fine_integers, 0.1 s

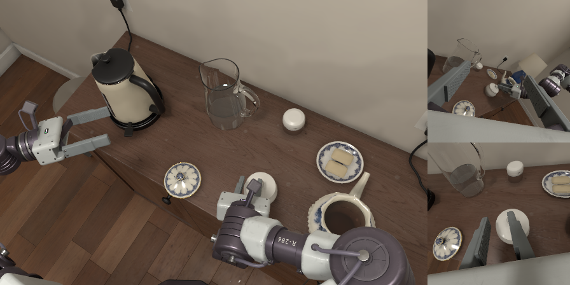R 531 -49 123, 76 28 -59, 34 -94 -1, 31. L 428 250 317, 74 -67 -7, -58 -69 44, 104. Camera 275 -231 997, 31 33 -89, 52 -84 -13
53131,-4924,12292,-26196,-4600,-13347,3148,42829,24963,31725,18498,-2568,14429,10400

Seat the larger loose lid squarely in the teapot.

50578,-519,13508,-25707,-5857,-13028,3148,42847,25059,31686,18501,-2573,14429,10400
